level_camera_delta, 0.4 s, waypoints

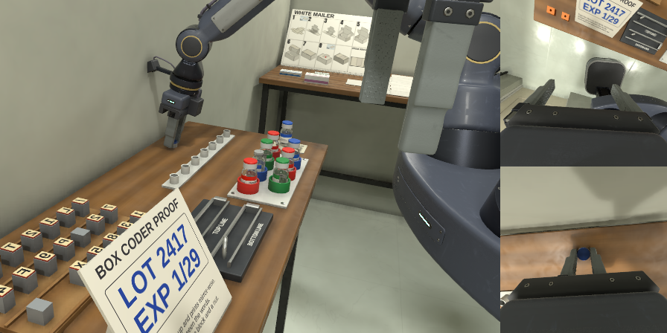R -148 336 931, -20 98 6, 27 0 96, 24. L 108 70 301, 0 100 0, 4 0 100, 110. Camera 353, 3 38 92, 100 -9 0

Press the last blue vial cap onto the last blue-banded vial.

R500490501500500500492 L500500500
